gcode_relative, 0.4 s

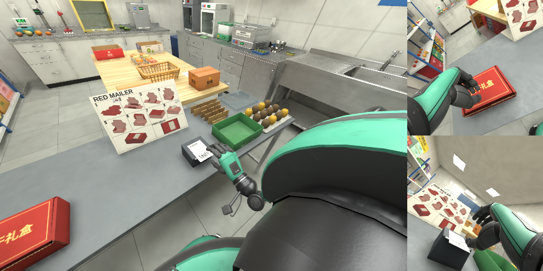R 338 -281 145, 88 -1 -48, 48 -1 88, 45, tips 15 15 125, 21 78 126, 4 74 126, -13 71 121, -27 75 109. L 410 371 202, -2 -17 -98, -100 0 2, 8, tips 15 -35 125, 21 -58 125, 4 -58 125, -13 -59 122, -27 -61 110. Base. Head -36 42. Camera 93 -48 593, 56 -43 -70, -58 -81 3

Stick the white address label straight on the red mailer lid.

T1 G91 G1 X-15.7 Y-7.2 Z-36.1 A-0.4 B-5.2 C0.7 S26.9
T1 M100 (thumb) 0.0 6.2 0.0
T1 M100 (index) 0.0 -7.1 0.0
T1 M100 (middle) 0.0 -2.6 0.1
T1 M100 (ring) 0.0 -1.0 0.0
T1 M100 (little) 0.0 -2.9 -0.1
T2 G91 G1 X0.0 Y0.0 Z0.0 A0.0 B0.0 C0.0 S8.0
